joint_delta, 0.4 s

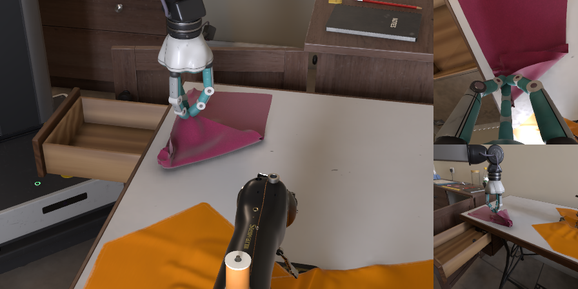R joints -3 219 221 0 -90 3, 929 50 825, 0 0 -100, 100 0 0, 1, tips 0 -6 147, 7 5 147, -8 6 147. Torso joints 591. Camera 1883 -502 1458, -71 46 -54, 54 84 0

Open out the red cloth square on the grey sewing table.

R501492492501555499499t500511494i489493493m512492493
